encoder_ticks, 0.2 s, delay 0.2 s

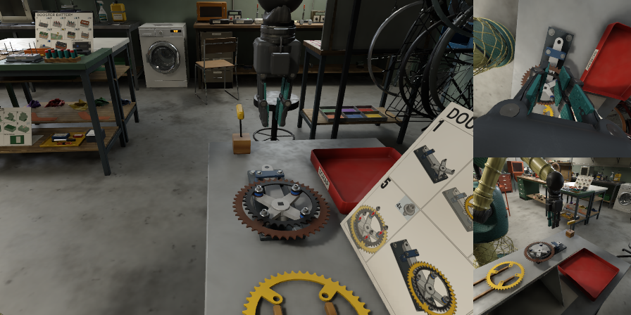R joints 153 -14 -43 107 32 -64 93, 623 -458 1083, 1 1 -100, 59 -81 0, 21. Torso joints 505. Base. Camera 75 -714 1312, 74 47 -48, 53 -85 0
3787,1894,1561,3264,2407,1318,3102,21,505,0,0,2048

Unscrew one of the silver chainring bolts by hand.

3742,1899,1403,3310,2460,1301,3483,21,505,0,0,2048
